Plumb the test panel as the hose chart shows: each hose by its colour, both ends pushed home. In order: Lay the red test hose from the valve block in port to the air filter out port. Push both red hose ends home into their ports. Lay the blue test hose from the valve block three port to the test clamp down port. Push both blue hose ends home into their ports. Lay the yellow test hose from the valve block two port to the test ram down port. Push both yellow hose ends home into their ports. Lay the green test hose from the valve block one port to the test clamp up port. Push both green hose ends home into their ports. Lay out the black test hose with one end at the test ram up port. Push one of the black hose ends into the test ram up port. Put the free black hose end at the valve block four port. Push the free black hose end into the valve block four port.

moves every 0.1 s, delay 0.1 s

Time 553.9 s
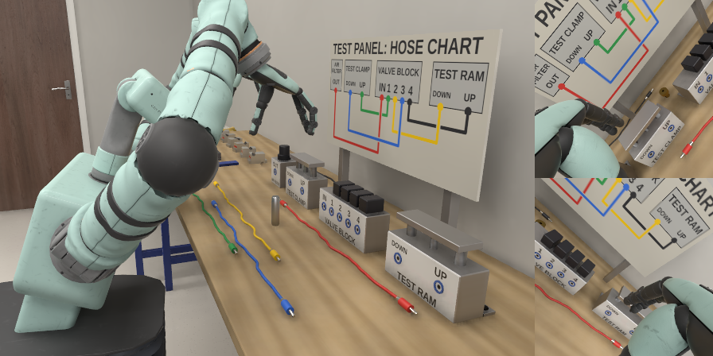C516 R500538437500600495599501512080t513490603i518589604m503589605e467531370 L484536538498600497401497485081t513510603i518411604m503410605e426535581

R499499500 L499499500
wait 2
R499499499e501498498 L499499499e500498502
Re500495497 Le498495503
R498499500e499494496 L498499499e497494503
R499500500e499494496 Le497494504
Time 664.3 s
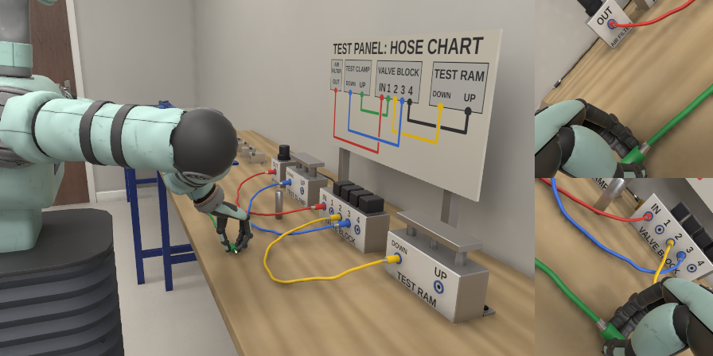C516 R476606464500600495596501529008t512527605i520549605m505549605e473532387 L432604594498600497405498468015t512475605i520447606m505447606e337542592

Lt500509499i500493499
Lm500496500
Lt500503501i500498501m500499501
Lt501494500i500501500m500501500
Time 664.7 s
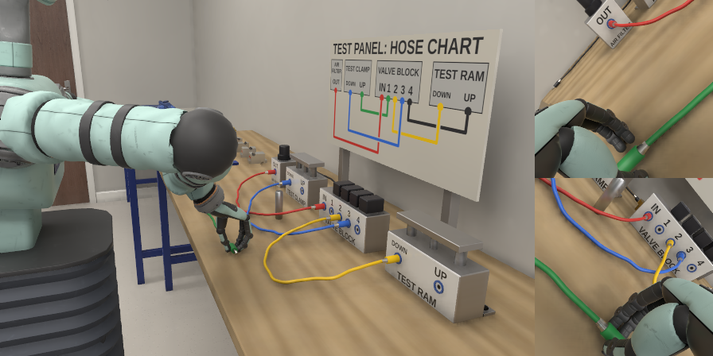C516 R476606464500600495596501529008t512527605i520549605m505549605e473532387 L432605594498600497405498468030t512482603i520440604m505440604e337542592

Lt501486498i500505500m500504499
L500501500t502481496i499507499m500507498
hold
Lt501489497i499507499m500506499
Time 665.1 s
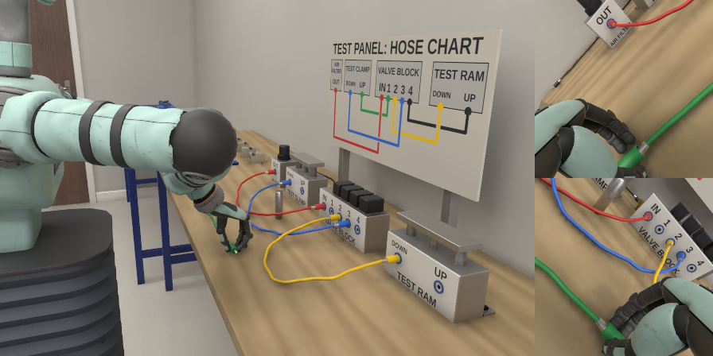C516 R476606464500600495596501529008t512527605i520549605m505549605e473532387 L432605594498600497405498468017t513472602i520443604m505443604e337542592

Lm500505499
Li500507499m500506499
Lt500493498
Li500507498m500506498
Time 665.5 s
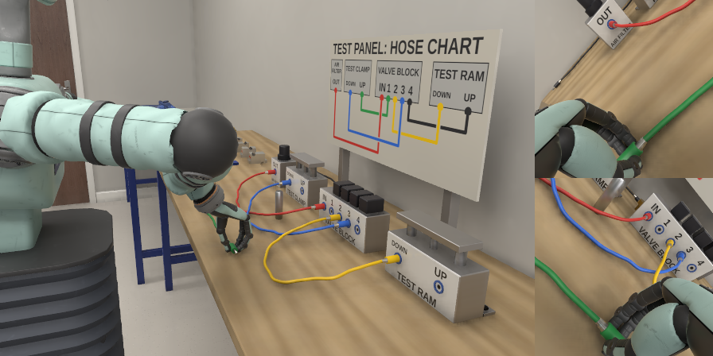C516 R476606464500600495596501529008t512527605i520549605m505549605e473532387 L432605594499600497405498468010t514468602i519445604m505446604e337542592

Lt500491497m499506498
Lm499507498
Lt500490497i499506499
hold
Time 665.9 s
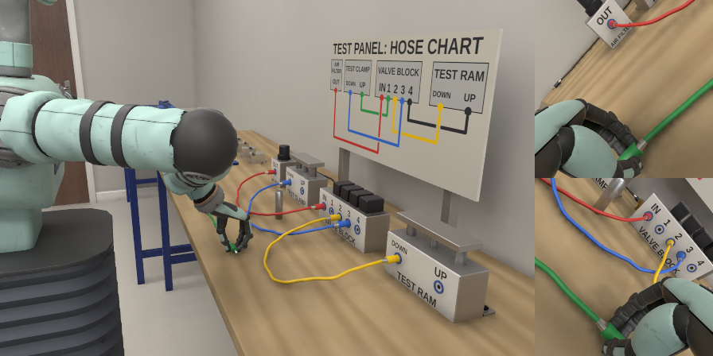C516 R476606464500600495596501529008t512527605i520549605m505549605e473532387 L432605594499600497405498468009t514468602i520446604m505446604e337542592

hold
hold
hold
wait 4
R500491499 L498491499
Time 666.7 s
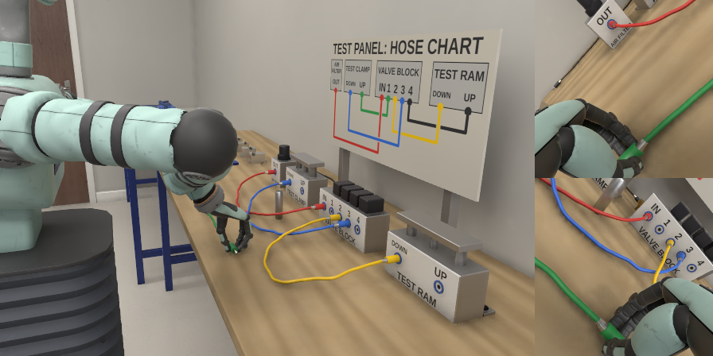C516 R476606464500600495596501529008t512527605i520549605m505549605e473532387 L432604594499600497405498468009t514468603i520446605m505447604e337542592

R500481499 L498480499
R499474499e499481499 L499472499t500488496i499507498m500507498
R499470498e498476499 L499468500
R498465498500501500500 L498464500
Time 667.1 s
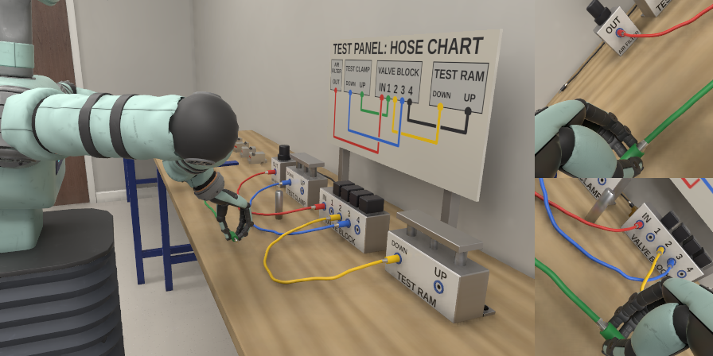C516 R476598464500600495596501529008t513528605i520549605m505549605e472526387 L432596595498600497405498468009t514468603i520447605m505447604e337535592

R499462498 L499461500500501500500t501487495i499507498m500507497e501466497
R500467498500501500500 L499467499
R500475498 L499475499500501500500
R500486499 L499485500
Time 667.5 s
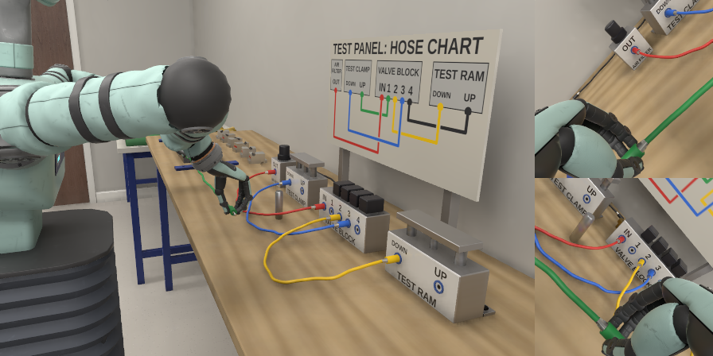C516 R476583464501600495596501528008t513528605i520549605m505549605e471516385 L432581595498600497405498469009t514469603i519447605m505447604e336522591

hold
hold
hold
B501500500
B509500500
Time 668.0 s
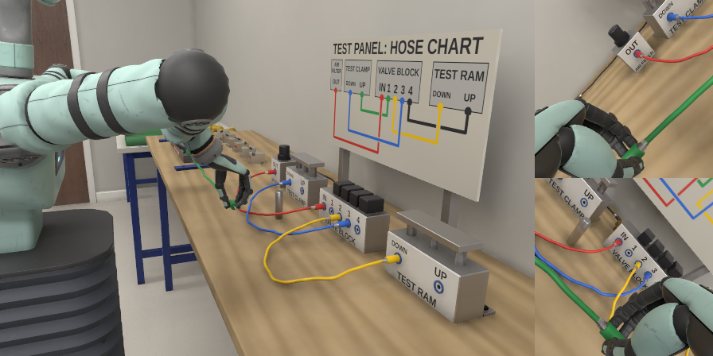C516 R476581464500600495596501528008t513528605i520549605m505549605e470513384 L432579595498600497405498470009t514468603i519447605m505448604e335522591

B522501499
B536501499
B545501499
B548501499
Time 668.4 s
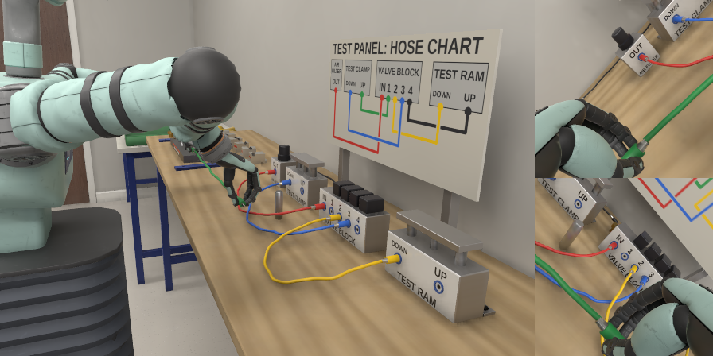C516 R483580466501600495596500527008t513528605i520549605m505549605e479513387 L439578597499600497405498470009t514468603i519447605m505448604e344521594

B545501499
B535500499
B520500499
hold
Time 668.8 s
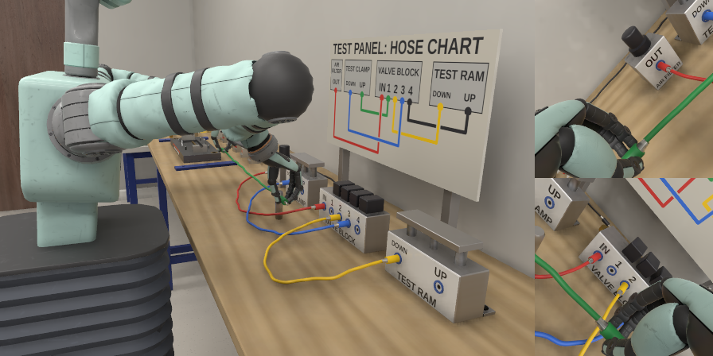C516 R504582474500600495596502527008t513528605i520549605m505549605e496513393 L461580605498600497405497470009t514468603i519447605m505448604e362522601

hold
hold
Lt500486494
hold
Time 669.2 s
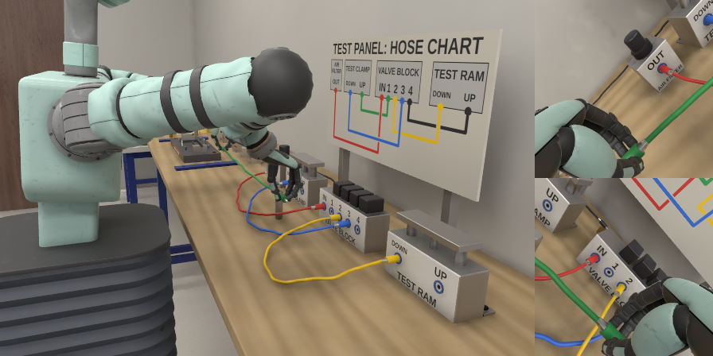C516 R503580473501600495596500527008t513528605i520549605m505549605e498513394 L460579604499600497405498470009t514468603i519447605m505448604e364522601

hold
hold
hold
hold
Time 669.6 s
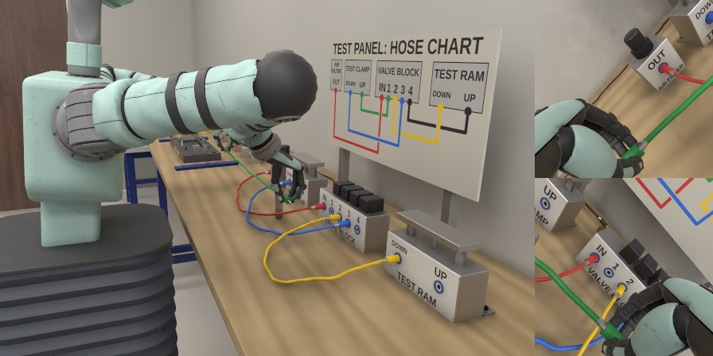C516 R505581474500600495596501527008t513528605i520549605m505549605e498513394 L462580605498600497405497470008t514468603i519447605m505447604e364522601

hold
hold
hold
R500499499 Le500507501
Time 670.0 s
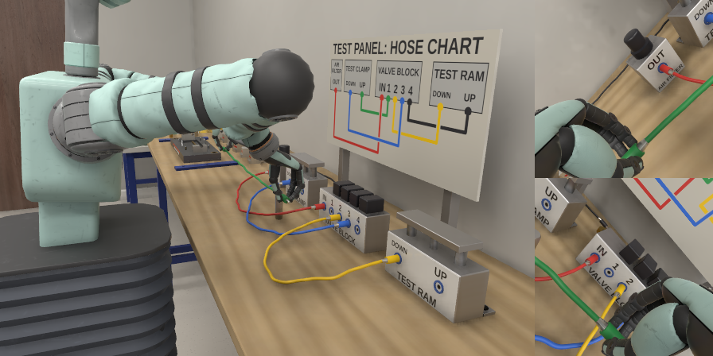C516 R504581473500600495596501527008t513528605i520549605m505549605e498513394 L461579605498600497405498470008t514468603i519447605m505447604e364522601

Le498517502
R499498498500499500500 L499497497501501500500e500517502
R500496497498496499500 L503496488503504500500e506503502
R501494496496492497500 L508494478504508500500e513490502
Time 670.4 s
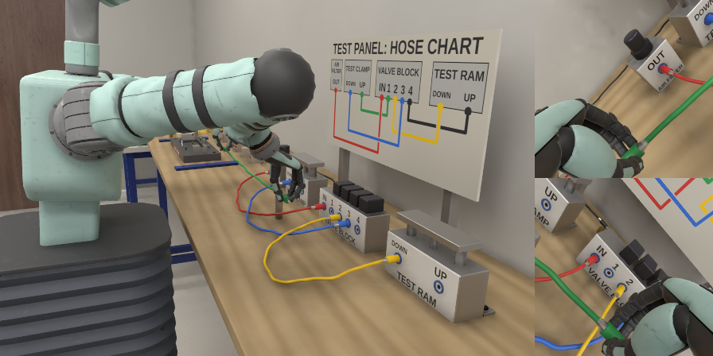C516 R504581473500600495596501528008t513528605i520549605m505549605e498513394 L461579605498600498404498471008t514468603i519447605m505447604e364527602

R502491495495488496500 L513491469506512500500e519485503
R503490493494486495500 L515489462508515500500e523497505
R503489493494485495500 L515488460508516500500e526515507
R502490494494484495500 L515489459508517500500
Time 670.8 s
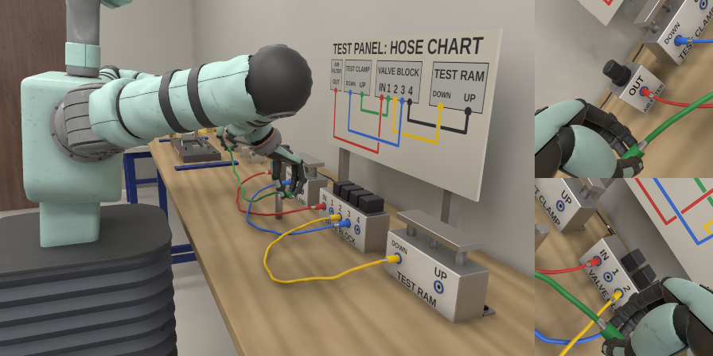C516 R506578471508599488590498543008t513528605i520549605m505549605e496512391 L467576592498600508401499487008t514468603i519447605m505447604e371524603

R502489495493484495500 L514489459508517500500
R502490495493484495500 L514489459508516500500
R502490495494484495500 L515489460508516499500
R501491495495484495500 L515490461507517499500
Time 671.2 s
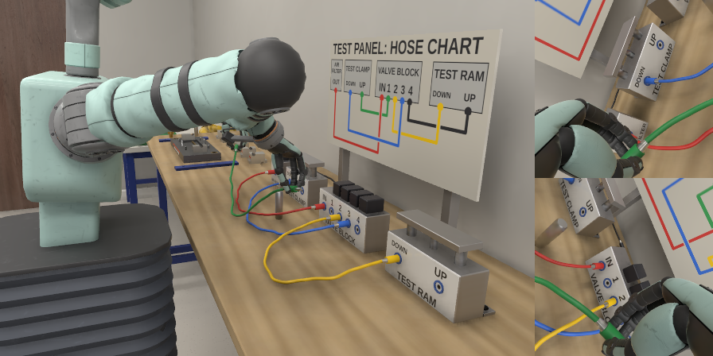C516 R507574468520596481576497565008t513528605i520549605m505549605e494510386 L475571574501598521401499513008t514468603i519447605m505447604e386534606

R500493499496484495500 L513492465506517498500
R499495503497484495500 L511495469506517498500
R497497506498483494500 L509497472505517497500e525517493
R496498508498483495500 L509498475504517497500
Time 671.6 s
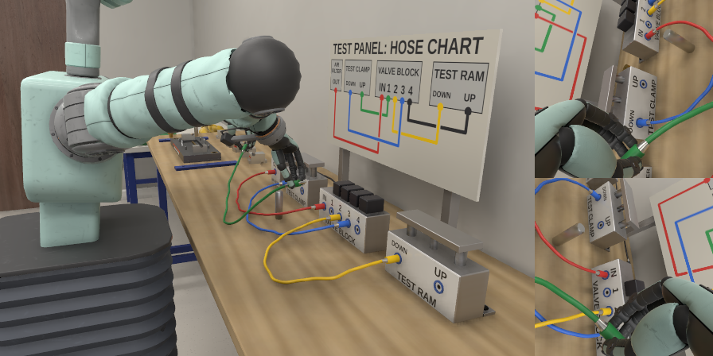C516 R509571468532593481557497582008t513528605i520549605m505549605e492510383 L482568558510595530407498538008t513468603i519447605m505447604e402541604

R496499510499483495500t501520493i498491497 L508499477503518497500
R496500511499483495500 L507500477503518496500
R495501511499483495500 L506500477503517496500
R495501511500482495500 L506500478504517496500
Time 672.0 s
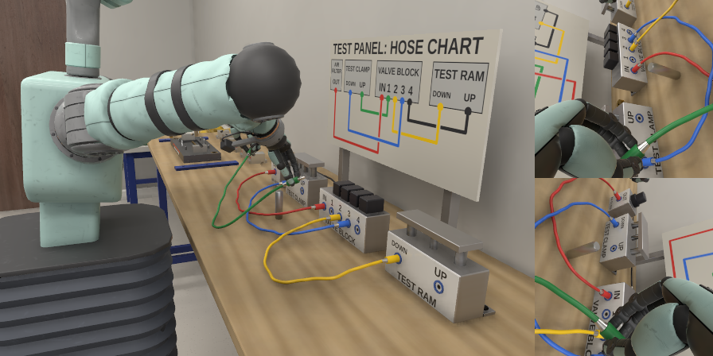C516 R508571473544589488533496594008t512528605i520549605m505549605e492512382 L487568546523592531421499561008t513468603i519447605m505447604e409547601

R495501511500482495500 L507501478504518496500i500506499m499508497
R496501511500483496500 L507500478503518497500
R497501511499483496500e503498504 L507501479503517497500
R498503511499482496500 L508504480503517497500
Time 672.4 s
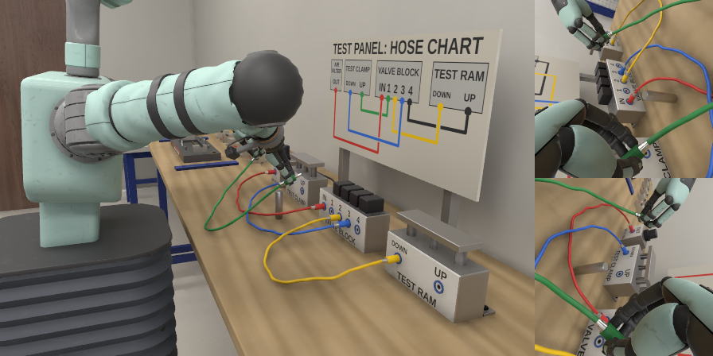C516 R507572478552585501506495600008t512528605i519549605m505549605e493514383 L491569535536589529441498580008t513468603i520447605m505447605e415552598

R500509512499483498500 L510510482501517499500
R505517511499486501500 L513516485500515502500e511517488
R510524510498490505500 L515524493499510505500i499507498m500509496e509518488
R513529508498495508500 L515529500497505507500e505516490
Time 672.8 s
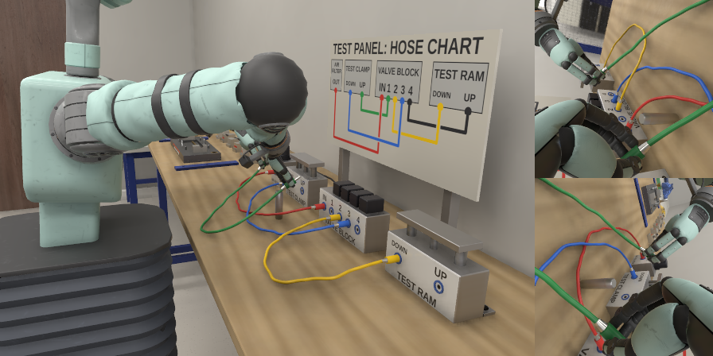C516 R508577484552584513481497598008t512528605i519549605m505549605e495515386 L496574526543588521463496593007t513467603i520447606m505447605e421557594

R514530507498497509500 L515530503496503508500e505514490
R513529506497498508500 L514529504497502508500
R511525504498498507500 L512525503498501507500
R508519503499499505500 L509519501498501505500
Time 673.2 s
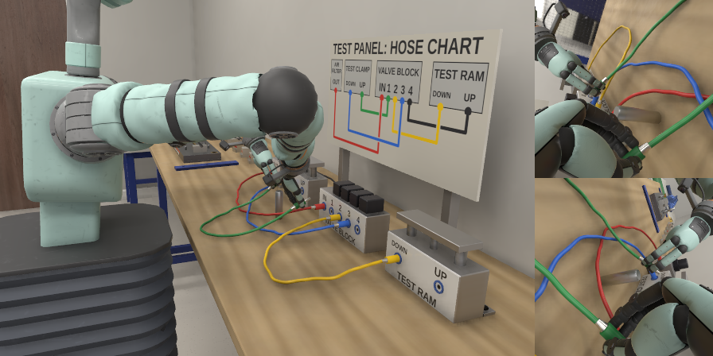C516 R514591487540591512475498597008t512528605i519549605m505549605e499519394 L503588526533593514469497595007t513467603i520448605m505448605e423563590

R504509501499500503500 L504509500499500503500
hold
R499498499500500499500 Lt501492497i499506497m500505498
Li499504498m500502500
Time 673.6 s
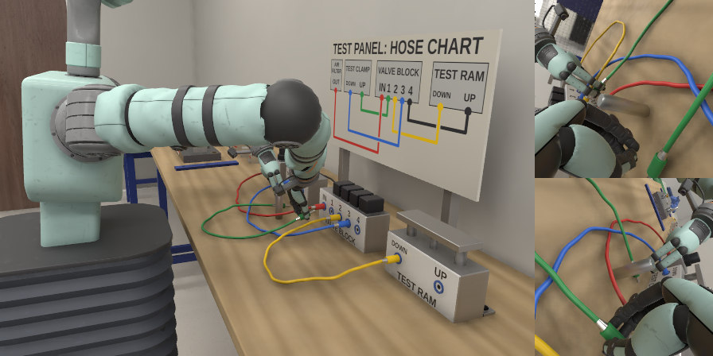C516 R516597488534593511474498597008t512528605i519549605m505549605e500523396 L506594526528595512470497595000t513459599i520452604m505454602e425565588

R499499500500500500500 Lt499511505i500499501m501497503
R499499500 Lt499507505i501500502m501499503
Lm500501502
Lt500499502i500503501m500503501
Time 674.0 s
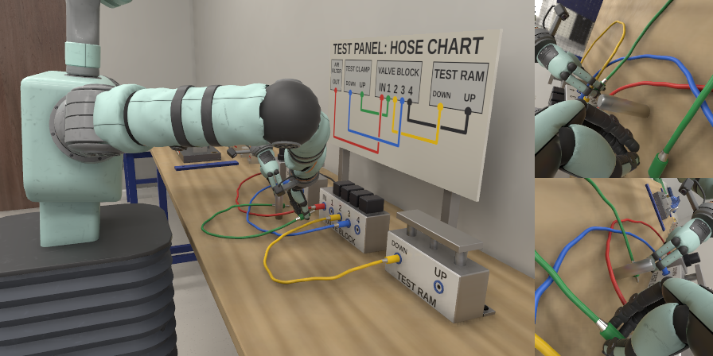C516 R516597488535593511474498596008t512528605i519549605m505549605e500523396 L505594526528595512470497595000t513465603i520452605m505452604e425565588

Lt500497500i500505500m500505500
Li500505500m500504500
L501500500498500506500t500501500i500501500m500500501
L504502502495500514500t500508500i500493500m500492500
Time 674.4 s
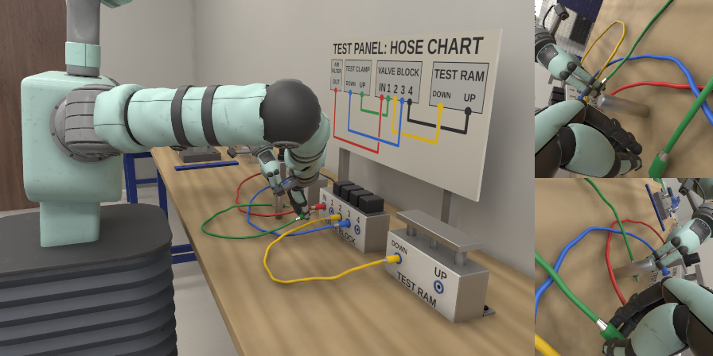C516 R516597488535593511474498596008t512528605i519549605m505549605e500523396 L505594526528595512470497595000t513465605i520456606m506456606e425565588

L506503502494500517500t500514500i500488500m500486500
L506503502494501518500t500513499i500486499m500487499
L503508502495501513500t500509500
L501513501497500507500
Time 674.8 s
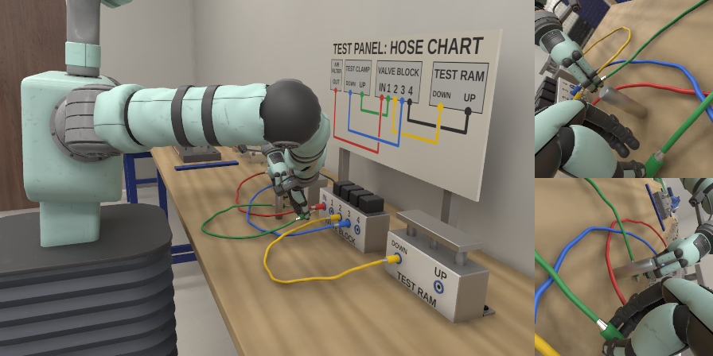C516 R516597488535593511474498597008t512528605i519549605m505549605e500523396 L507597527504600504471497596017t513476605i520446606m506445605e432561585

L499514500
R498498500 L499512500
L499508499
hold
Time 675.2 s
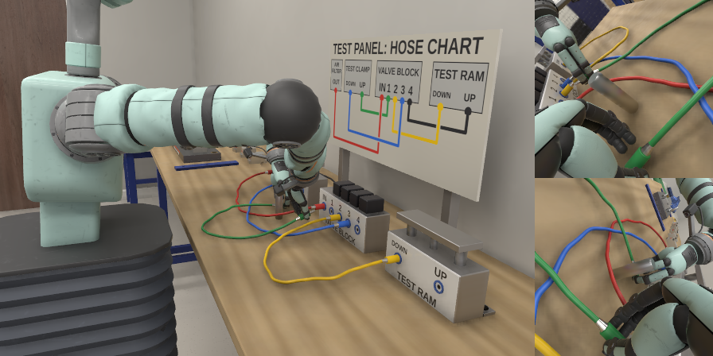C516 R516597488535593511474498596008t512528605i519549605m505549605e500523396 L507603527497600501471498596026t512480605i520441605m506442605e433564583

L499499500
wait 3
L499500500t500500499
Rt502519493m500490495
hold
hold
